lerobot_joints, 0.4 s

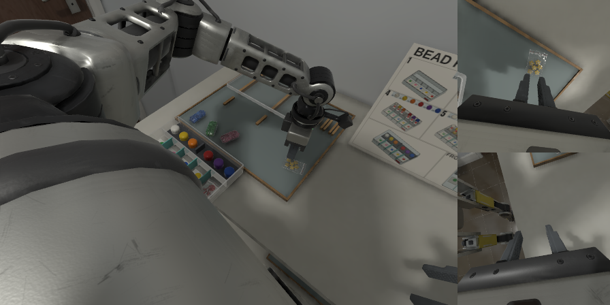R joints 95 54 -118 120 -80 42 -39, 350 -112 944, -4 50 -87, 100 9 0, 48. L joints 78 45 -102 92 -100 69 -17, 457 225 864, 0 -1 -100, -91 -40 0, 18. Torso joints 475. Base. Head 50 53. Camera 88 57 1340, 39 46 -80, 77 -64 0
{"right_j1.pos": 95.2, "right_j2.pos": 54.2, "right_j3.pos": -118.3, "right_j4.pos": 120.4, "right_j5.pos": -79.9, "right_j6.pos": 42.3, "right_j7.pos": -39.5, "right_grip.pos": 43, "left_j1.pos": 77.8, "left_j2.pos": 44.7, "left_j3.pos": -102.3, "left_j4.pos": 91.7, "left_j5.pos": -99.6, "left_j6.pos": 69.3, "left_j7.pos": -16.6, "left_grip.pos": 16, "t1.pos": 474.9, "forward.pos": 0.0, "left.pos": 0.0, "turn_left.pos": 0.0, "pan.pos": 50.0, "tilt.pos": 52.8}

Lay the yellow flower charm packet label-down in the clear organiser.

{"right_j1.pos": 95.3, "right_j2.pos": 54.1, "right_j3.pos": -118.3, "right_j4.pos": 120.4, "right_j5.pos": -79.9, "right_j6.pos": 42.3, "right_j7.pos": -39.4, "right_grip.pos": 43, "left_j1.pos": 76.0, "left_j2.pos": 41.2, "left_j3.pos": -102.4, "left_j4.pos": 88.4, "left_j5.pos": -100.4, "left_j6.pos": 68.1, "left_j7.pos": -15.5, "left_grip.pos": 22, "t1.pos": 474.9, "forward.pos": 0.0, "left.pos": 0.0, "turn_left.pos": 0.0, "pan.pos": 50.0, "tilt.pos": 52.7}
